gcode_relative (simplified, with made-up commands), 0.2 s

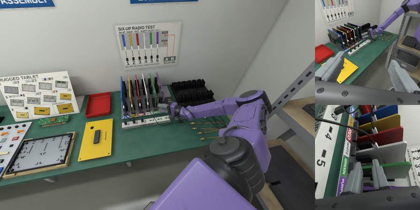R 527 -459 889, 92 30 -27, 28 -1 96, 23. L 383 216 1187, 13 -95 -29, -98 -8 -18, 94. Base. Head -42 47. Camera 109 -54 1534, 51 -46 -73, -67 -74 0

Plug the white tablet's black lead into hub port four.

T1 G91 G1 X-7.7 Y-3.6 Z-2.4 A-1.0 B5.8 C-1.9 S22.7
